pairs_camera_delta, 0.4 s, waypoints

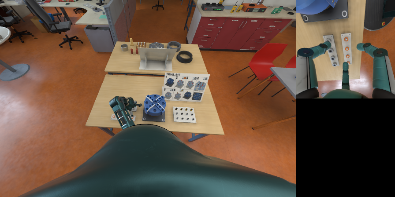R -146 100 822, 0 53 85, -63 66 -41, 74, tips 0 -52 153, 36 21 153, -36 21 153. Camera 933, 0 -53 -85

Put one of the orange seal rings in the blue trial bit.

position x=-9 y=+15 z=+16 rotation rx=+0.0 ry=+0.4 rz=+0.6 grip=-23 thumb thumb_x=+0 thumb_y=+14 thumb_z=+0 index index_x=-9 index_y=-5 index_z=-1 middle middle_x=+9 middle_y=-5 middle_z=-1
